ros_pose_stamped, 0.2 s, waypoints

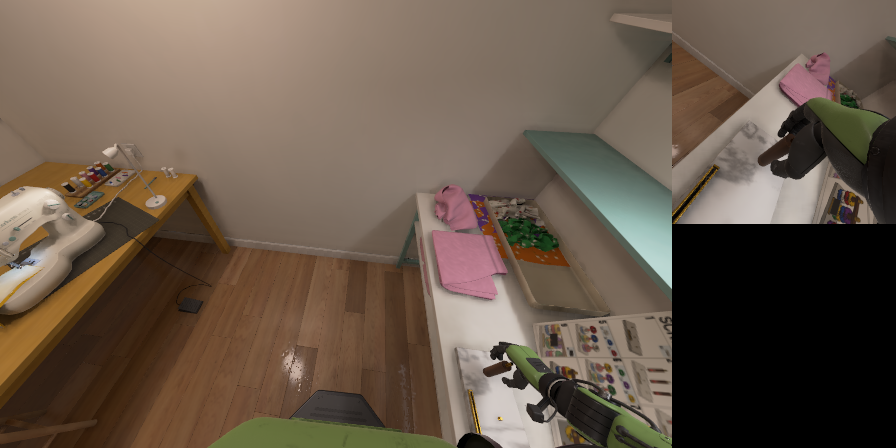R 283 -433 862, 1 -1 -100, 100 2 1, 39, tips 15 20 124, 24 74 126, 6 74 126, -10 40 66. Base. Head 5 48. Camera 129 6 1576, 67 6 -74, 9 -100 0
pose: {position: {x: 0.2832, y: -0.4329, z: 0.8619}, orientation: {x: 0.699, y: 0.715, z: -0.001, w: 0.005}}
gripper: {position: 0.0385}
thumb: {thumb_x: 0.0153, thumb_y: 0.0203, thumb_z: 0.1238}
index: {index_x: 0.0242, index_y: 0.0741, index_z: 0.1256}
middle: {middle_x: 0.0062, middle_y: 0.0736, middle_z: 0.1255}
ring: {ring_x: -0.0097, ring_y: 0.0404, ring_z: 0.0658}
base: {forward: 0.0000, left: 0.0000, turn_left: 0.000}
head: {pan: 0.086, tilt: 0.837}

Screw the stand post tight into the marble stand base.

pose: {position: {x: 0.2839, y: -0.4328, z: 0.8624}, orientation: {x: 0.689, y: 0.725, z: 0.002, w: 0.007}}
gripper: {position: 0.0384}
thumb: {thumb_x: 0.0152, thumb_y: 0.0203, thumb_z: 0.1238}
index: {index_x: 0.0241, index_y: 0.0741, index_z: 0.1256}
middle: {middle_x: 0.0062, middle_y: 0.0738, middle_z: 0.1256}
ring: {ring_x: -0.0098, ring_y: 0.0404, ring_z: 0.0659}
base: {forward: -0.0001, left: 0.0000, turn_left: 0.000}
head: {pan: 0.087, tilt: 0.840}
